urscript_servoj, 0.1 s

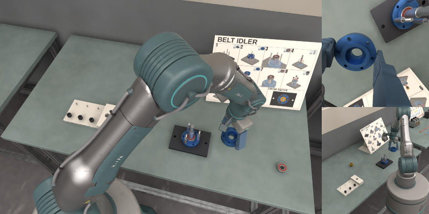R joints 43 40 100 12 39 -7, 467 -361 115, 9 9 -99, 70 70 13, 76. Torso joints 268. Base. Camera -24 -268 938, 53 17 -83, 27 -96 -3
servoj([0.7480, 0.7049, 1.7502, 0.2071, 0.6894, -0.1228])
rq_move(39)
set_torso([0.268])
set_base([0.000, 0.000, 0.0000])

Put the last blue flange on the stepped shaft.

servoj([0.6702, 0.5837, 1.8750, 0.2089, 0.6612, 0.0736])
rq_move(79)
set_base([0.000, 0.000, 0.0001])
